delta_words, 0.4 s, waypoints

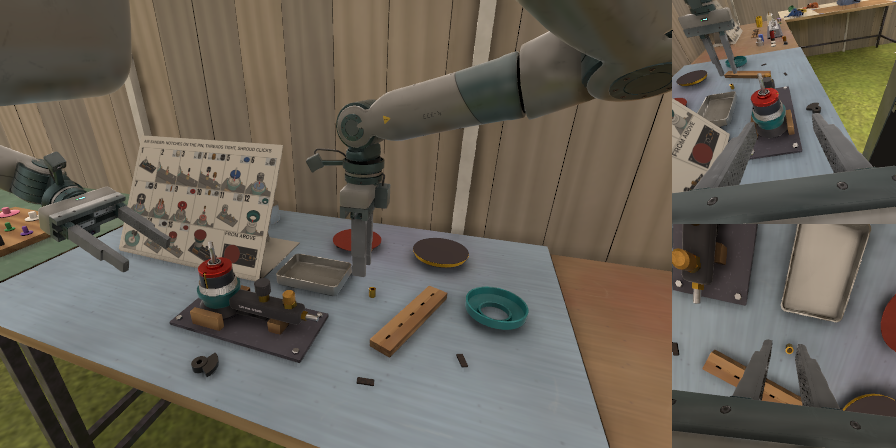R 42 352 579, 0 100 -1, 30 1 95, 33. L -350 301 553, 84 40 -36, -39 -1 -92, 78. Base. Camera 431, -1 42 91, 100 2 0

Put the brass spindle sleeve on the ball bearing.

R right 23 down 41 away 4 tipaway 0 close 5 L right 0
